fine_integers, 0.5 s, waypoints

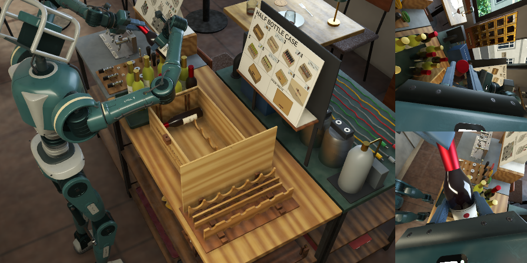R 534 28 414, -8 66 -75, 93 32 18, 57. L 493 100 479, 88 -15 -45, 30 -56 77, 26. Base. Camera -251 -1348 1483, 41 57 -72, 81 -59 0
53411,2797,41437,-14170,-21480,-7415,5664,49316,10043,47889,20467,9631,11468,2641,0,0,0

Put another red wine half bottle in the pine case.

53409,2789,41483,-14212,-21467,-7445,4659,49259,9984,48012,20262,9655,11428,4041,-2,-9,0
